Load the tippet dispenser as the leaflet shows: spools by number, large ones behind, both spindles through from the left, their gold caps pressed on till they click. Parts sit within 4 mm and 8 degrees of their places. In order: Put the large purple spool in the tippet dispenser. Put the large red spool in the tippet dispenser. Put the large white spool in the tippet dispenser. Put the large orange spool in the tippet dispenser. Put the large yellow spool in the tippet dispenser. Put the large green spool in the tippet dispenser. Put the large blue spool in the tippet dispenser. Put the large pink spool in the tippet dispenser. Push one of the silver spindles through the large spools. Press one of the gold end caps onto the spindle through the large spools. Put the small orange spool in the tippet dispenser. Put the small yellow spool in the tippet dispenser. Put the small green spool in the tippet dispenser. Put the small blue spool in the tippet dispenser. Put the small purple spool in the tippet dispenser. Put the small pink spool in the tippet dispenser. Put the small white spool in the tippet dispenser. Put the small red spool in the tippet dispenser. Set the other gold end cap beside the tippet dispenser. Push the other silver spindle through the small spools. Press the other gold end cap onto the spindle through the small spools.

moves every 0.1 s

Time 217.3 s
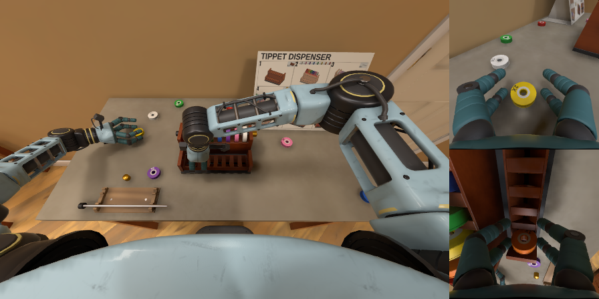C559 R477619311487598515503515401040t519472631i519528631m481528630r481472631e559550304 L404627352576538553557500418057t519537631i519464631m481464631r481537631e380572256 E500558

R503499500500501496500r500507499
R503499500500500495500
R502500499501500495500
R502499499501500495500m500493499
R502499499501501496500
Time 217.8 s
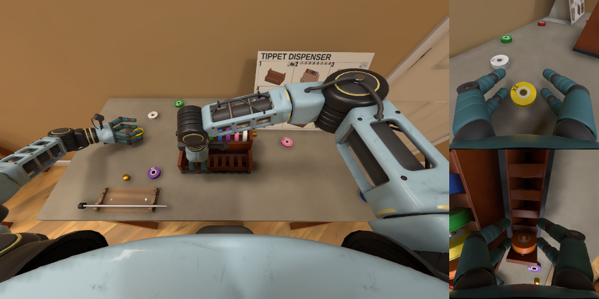C559 R478619312493599515504515401040t519472631i519528631m481528631r481472631e556549303 L404627352576538553557500418057t519537631i519464631m481464631r481537631e380572256 E500558

R502499500500501497500
hold
R502500499500500499500
hold
Rr500507500
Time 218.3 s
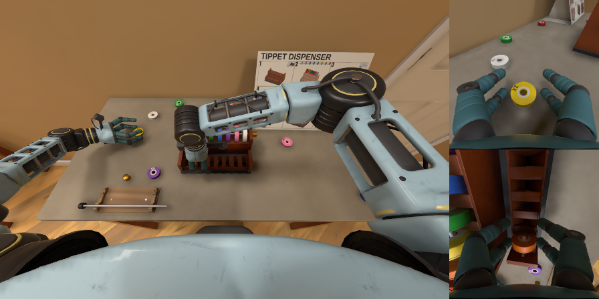C559 R478619312496599515503515401040t519472631i519528631m481528631r481472631e555548303 L404627352576538553557500418057t519537631i519464631m481464631r481537631e380572256 E500558

R501499499
Rm500493500
hold
hold
Rm500493499
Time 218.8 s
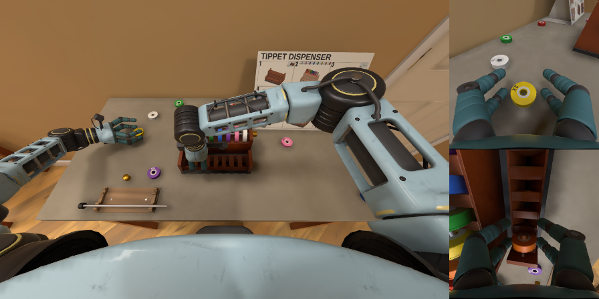C559 R478619312496599515503515401040t519472631i519528631m481528632r481472632e555548303 L404627352576538553557500418057t519537631i519464631m481464631r481537631e380572256 E500558

Rt500493500i500507500m500501499r500500499
Rm500502499r500498499
Rm500503499r500497499
Rm500504499r500497499
Rt500498500m500505500r500495500
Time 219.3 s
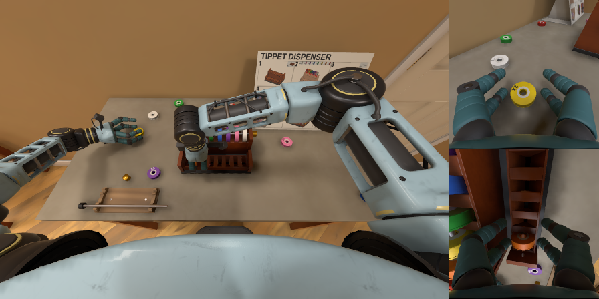C559 R478619312496599515503515401052t519466631i519534631m481532631r481469631e555548303 L404627352576538553557500418057t519537631i519464631m481464631r481537631e380572256 E500558

hold
Rt500498500
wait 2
R501494499t500498500
R501488498
R501478497t500498500
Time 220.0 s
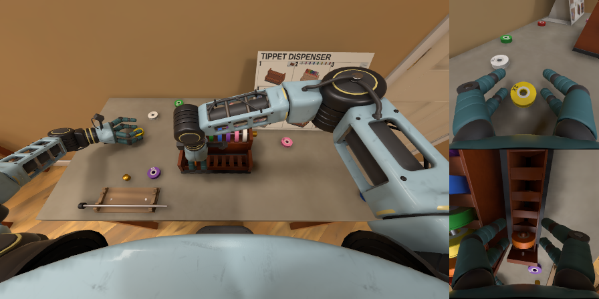C559 R478617312496599515503515401054t519465631i519534631m481535631r481466631e555548303 L404627352576538553557500418057t519537631i519464631m481464631r481537631e380572256 E500558

R503469496
R509458497t500501500
R519451498e519475498
R533453502
R545461507
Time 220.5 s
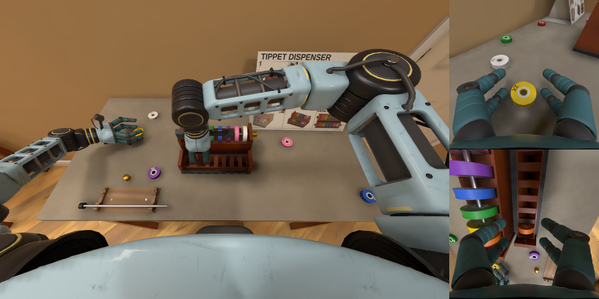C559 R483601311496599516503516401054t519465631i519535631m481535631r481466631e562540303 L404627352576538553557500418057t519537631i519464631m481464631r481537631e380572256 E500558

R553472511501500499500
R558479514502500498500t500498500i500503500m500502500r500497500
R560485517504501498500e552492485
R561490518506501498500i500502500m500502500r500498500
R562496518508499497500
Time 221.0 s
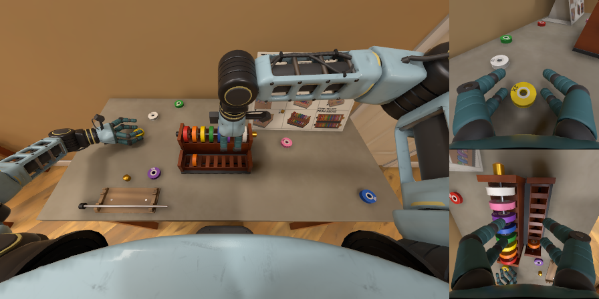C559 R506593317497598520503520402057t519463631i519537631m481536631r481463631e583537298 L404628352576538553557500418057t519537631i519464631m481464631r481537631e380572257 E500558

R563499518509498497500
R563502518509495495500
R562503518509492494500
R561506519510490493500
R560508519511488492500
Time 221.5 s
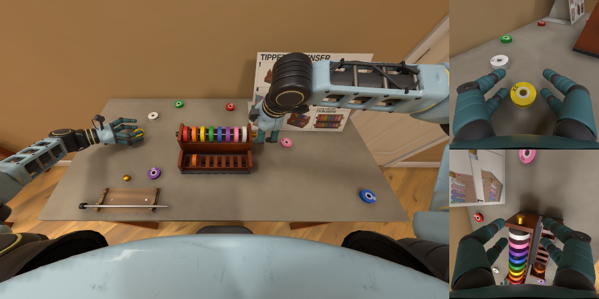C559 R531593326500595532512532406057t519463631i519537631m481536631r481463631e604539285 L403628352576538553557500418057t519537631i519464631m481464631r481537631e380572257 E500558

R561511518512487491500e538509460
R562512517512487490500
R563513516512486490500
R563513514512485489500
R563515513512485487500
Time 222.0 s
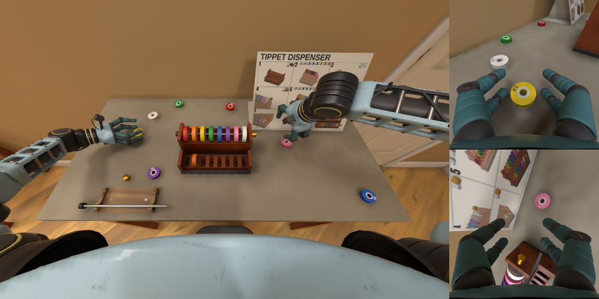C559 R556598334503588548535544417058t519463631i519537631m481537631r481463631e619544267 L403627352576538553557500418057t519537631i519464631m481464631r481537631e379572257 E500558

R562516511512485486500
R562518509512485485500
R562519505512485485500
R561519501512485484500
R560519497512486484500
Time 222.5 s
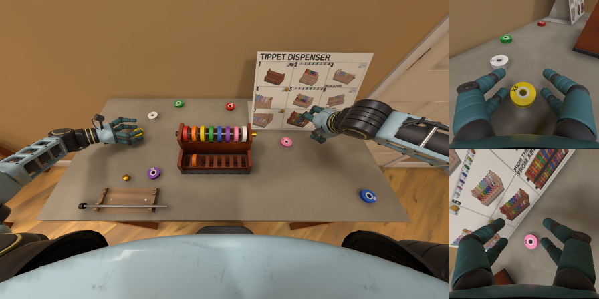C559 R581605338508577563560547435058t519463631i519537631m481537631r481463631e626550246 L403627352576538553557500418057t519537631i519464631m481464631r481537631e379572257 E500558

R560519492511486483500
R560520487511487483500
R558520480510487482500e498496451
R555519473510488482500e495489454
R550516463510489482500e491483454
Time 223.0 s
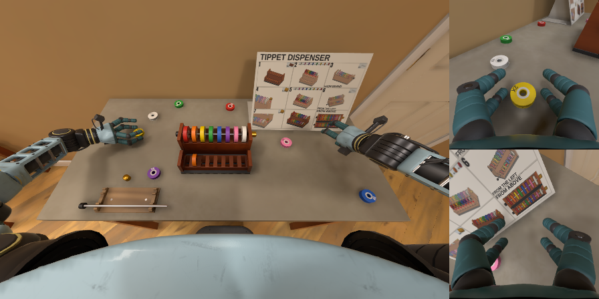C559 R606613334512564576582537456058t519463631i519537631m481537631r481463631e626551225 L403628352576538553557500418057t519537631i519464631m481464631r481537631e379573257 E500558

R544514455510490482500e489482453
R537510447509490482500e484484449
R530507443508491482500e478492445
R524505439507491483500e469503438
R518503440507492485500e460515432
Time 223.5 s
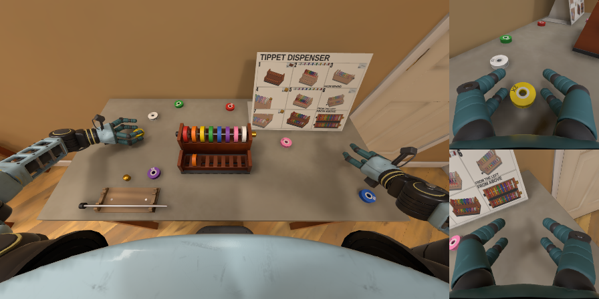C559 R621616313515550585594519472058t519463631i519537631m481537631r481463631e619546203 L403627352576538553557500418057t519537631i519464631m481464631r481537631e379572257 E500558

R512502450505494488500
R506502464504497492500
R503501475503498495500e468522468
R502500480502498496500e472516475
R504501479501499495500e482500484 Le500498500
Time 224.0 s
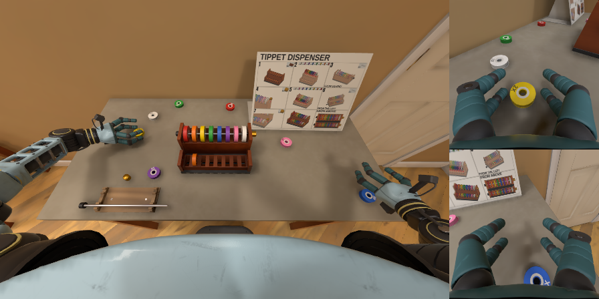C559 R624617297516543589597508479058t519463631i519537631m481537631r481463631e604554184 L403627353576538553557500418057t519537631i519464631m481464631r481537631e379572257 E500558

R504501478501499495500
R503506470503498494500
R500510463504496494500e516452517
R498518468503496495500e519466521
R498522480e520486522
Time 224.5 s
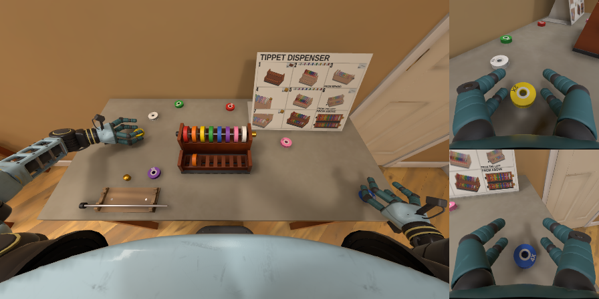C559 R625620285517539591598501481058t519463631i519537631m481537631r481463631e606541186 L403628353576538553557500418057t519537631i519464631m481464631r481537631e380572258 E500558

R499523492501499498500e519502520
R500519498
R500511499
Re505501506
R500501499
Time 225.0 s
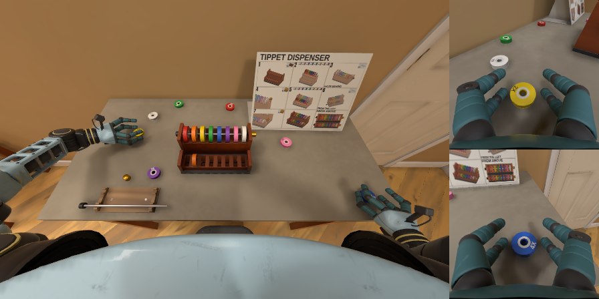C559 R625627283517538591598499482058t519463631i519537631m481537631r481463631e611542191 L403628353576538553557500418057t519537631i519464631m481464631r481537631e379572258 E500558

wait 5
R500500500
hold
hold
hold
R500500499 L499501499
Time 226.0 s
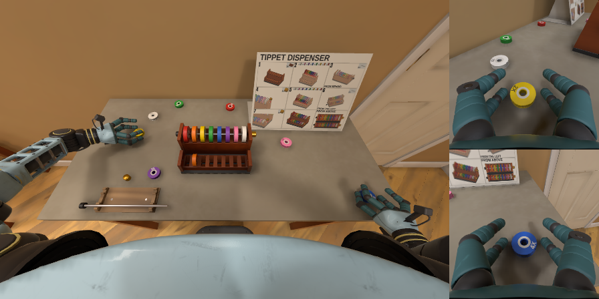C559 R625627283517538591598499482058t519463631i519537631m481537631r481463631e611542192 L403628353576538553557500418057t519537631i519464631m481464631r481537631e379572258 E500558

L499503500t500496500i500503500m500503500r500496500e503508501
L499505500t500494499i500509499m500509499r500491499
L499504500t500497500i500503500m500503500r500497500
Lt500492499i500512498m500512498r500488498
Lt500501501i500498501m500498501r500502501
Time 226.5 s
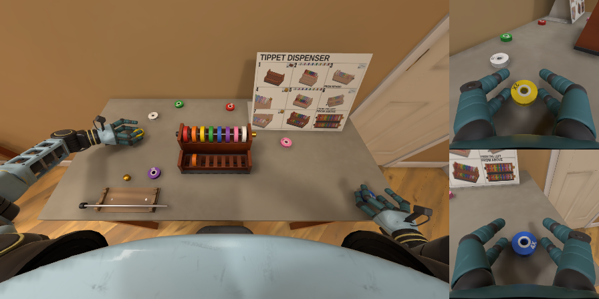C559 R625627283517538591598499482058t519463631i519537631m481537631r481463631e611542192 L403629353576538553557500418041t519529630i519472630m481471630r481530630e381575258 E500558

hold
Lt500502501i500496501m500497501r500502501
Lr500501500
Lt500497499i500505499m500505499r500496499
Lt500489497i500517496m500517496r500484496
L500500500t500482495i500528491m500528491r500472491
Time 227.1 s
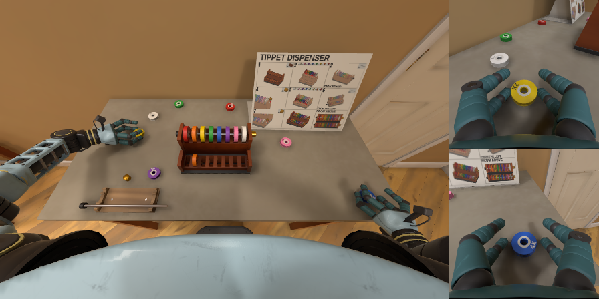C559 R625627283517538591598499482058t519463631i519537631m481537631r481463631e611542192 L403629353576538553557500418038t519528630i519473630m481471631r481529631e380575258 E500558

Lt500482495i500527490m500529490r500470490
L500500500t500507502i500489503m500499501r500500501
Lt500513504r500500501
hold
hold
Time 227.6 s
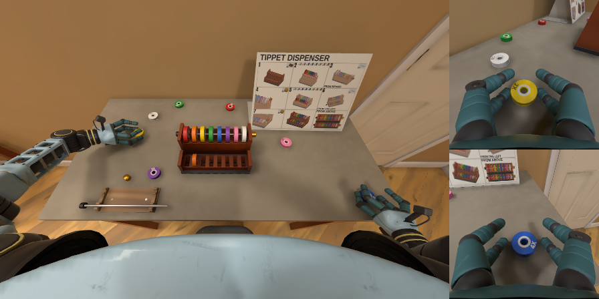C559 R625627283517538591598499482058t519463631i519537631m481537631r481463631e611542192 L403629353576538553557500418035t519527631i519475630m481470631r481529631e381575258 E500558

hold
Li500499500m500502500r500498500
L500499499
L501493500m500503500
L501486500e497499494
L501479499m500504499
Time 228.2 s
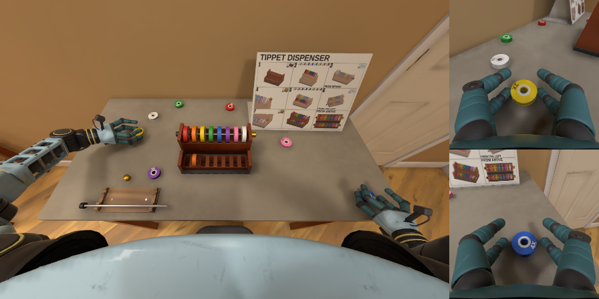C559 R625627283517538591598499482058t519463631i519537631m481537631r481463631e611542192 L403628353576538553557500418039t519528631i519472631m481470632r481529632e380574257 E500558

L500478498
L500483498e496497493
Lr500497499
Lm500504499
Lr500496499
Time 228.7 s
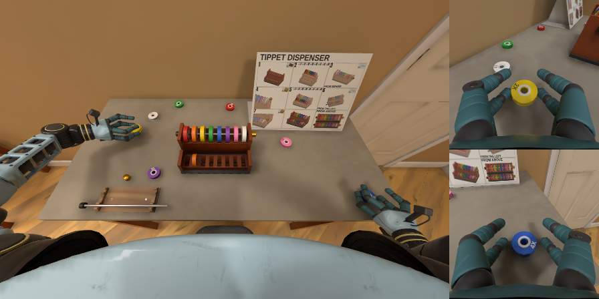C559 R625627283517538591598499482058t519463631i519537631m481537631r481463631e611542192 L403622353576538553557500418039t519528631i519472631m481471631r481530631e379573255 E500558

hold
Lr500495499
Lm500504500
hold
L499500499r500495499
hold
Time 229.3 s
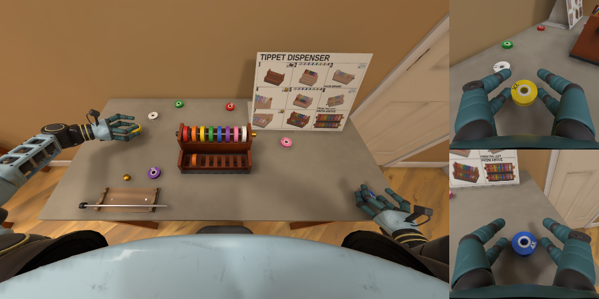C559 R625627283517538591598499482058t519463631i519537631m481537631r481463631e611542192 L403622353576538553557500418039t519528631i519472631m481471631r481529631e379573255 E500558

Lr500495499
hold
Lm500505499r500494499
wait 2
L508491498500500502500
L517482496500500505500
L529470491500500509500
